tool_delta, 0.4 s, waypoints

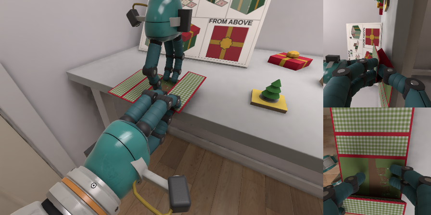R 6 141 280, 0 100 0, 50 0 87, 40, tips 0 -29 145, 12 30 147, -12 28 146. L 12 143 185, 50 0 87, 0 100 0, 0, tips 0 7 145, 12 -6 146, -12 -7 146. Base. Head 8 38. Camera 169, 0 62 79, 100 0 0

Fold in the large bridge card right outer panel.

R497502483500500500499t500500500i500499499m500501501 L501501501500500500500t500493497i500507497m500510496 B500500500 E499500
